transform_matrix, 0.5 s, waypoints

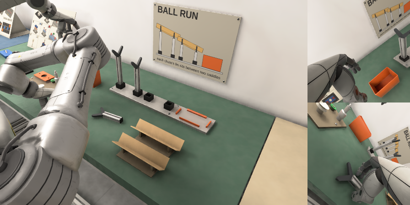R 368 218 819, 2 -37 -93, 100 4 0, 47, tips 13 19 134, 25 82 135, 7 82 136, -11 43 71. L 610 427 1014, 0 0 -100, -100 -2 0, 69, tips 12 -8 134, 25 -94 135, 7 -94 135, -11 -44 71. Base. Camera 41 -498 1387, 65 49 -58, 61 -79 1
right matrix: -0.040 0.999 0.021 0.368 0.927 0.045 -0.372 0.218 -0.372 0.005 -0.928 0.819; gripper: 0.047; thumb: 0.013 0.019 0.134; index: 0.025 0.082 0.135; middle: 0.007 0.082 0.136; ring: -0.011 0.043 0.071
left matrix: 0.024 -1.000 -0.005 0.610 -1.000 -0.024 0.004 0.427 -0.004 0.004 -1.000 1.014; gripper: 0.069; thumb: 0.012 -0.008 0.134; index: 0.025 -0.094 0.135; middle: 0.007 -0.094 0.135; ring: -0.011 -0.044 0.071
base: 0.000 0.000 0.000

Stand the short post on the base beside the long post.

right matrix: -0.050 0.999 0.022 0.367 0.927 0.054 -0.370 0.220 -0.371 0.002 -0.929 0.817; gripper: 0.029; thumb: 0.015 0.029 0.134; index: 0.026 0.075 0.135; middle: 0.007 0.072 0.136
left matrix: 0.024 -1.000 -0.005 0.610 -1.000 -0.024 0.005 0.427 -0.005 0.005 -1.000 1.013
